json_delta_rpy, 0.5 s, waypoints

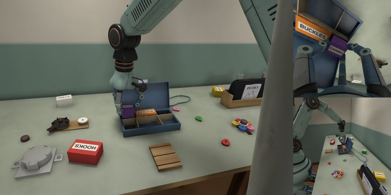R 446 201 69, 4 2 -100, 4 100 2, 41, tips 0 -43 147, 17 13 150, -18 12 151. Base. Camera -95 313 386, 84 -31 -44, -33 -94 4

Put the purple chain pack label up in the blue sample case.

{"arm": {"position": {"x": 0.0, "y": 0.0, "z": -6.0}, "rotation": {"roll": -0.2, "pitch": -0.2, "yaw": 0.6}, "grip": 0.19, "thumb": {"thumb_x": 0.0, "thumb_y": 8.6, "thumb_z": -1.8}, "index": {"index_x": -2.3, "index_y": -4.9, "index_z": -1.1}, "middle": {"middle_x": 1.4, "middle_y": -5.8, "middle_z": -1.2}}, "base": {"forward": -0.6, "left": 0.3, "turn_left": 0.0}}
